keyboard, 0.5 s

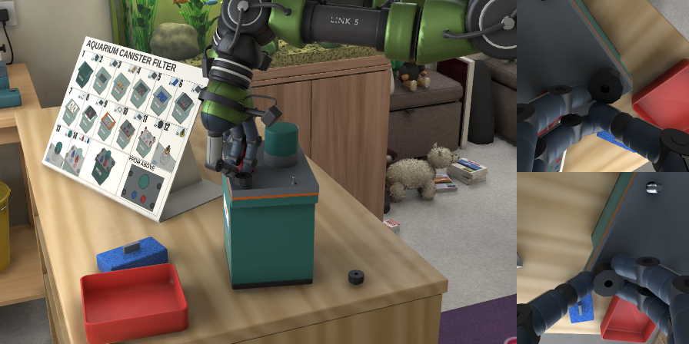R -54 465 1221, 4 99 -15, 62 -14 -77, 13, tips 0 -14 143, 12 15 146, -12 17 146. L -47 466 1056, 3 99 15, -57 14 -81, 0, tips 0 -2 136, 12 -14 146, -12 -3 141. Base. Camera 672, -1 40 92, 100 2 0

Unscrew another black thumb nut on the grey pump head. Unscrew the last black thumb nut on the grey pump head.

R> s3 q1 x13 L> d1 f1 w5 q1 thumb 0 0 3 index 0 0 1 middle 0 1 0
